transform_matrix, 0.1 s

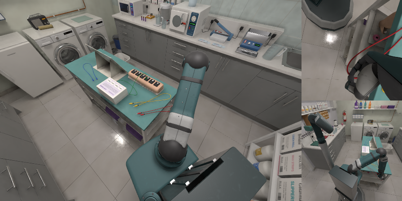R 334 -382 -3, 4 -77 -63, 29 62 -73, 0, tips 18 39 106, 19 51 107, 7 45 63. Base. Head -31 53. Camera 4 135 812, 52 -31 -80, -51 -86 0
matrix: -0.957 0.288 0.042 0.334 0.152 0.616 -0.773 -0.382 -0.249 -0.733 -0.633 -0.003; gripper: 0.000; thumb: 0.018 0.039 0.106; index: 0.019 0.051 0.107; middle: 0.007 0.045 0.063
base: 0.000 0.000 0.000
head: -0.537 0.926

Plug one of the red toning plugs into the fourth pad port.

matrix: -0.982 0.112 0.152 0.337 -0.045 0.640 -0.767 -0.387 -0.183 -0.760 -0.624 -0.003; thumb: 0.019 0.051 0.100; index: 0.021 0.041 0.101; middle: 0.006 0.044 0.063
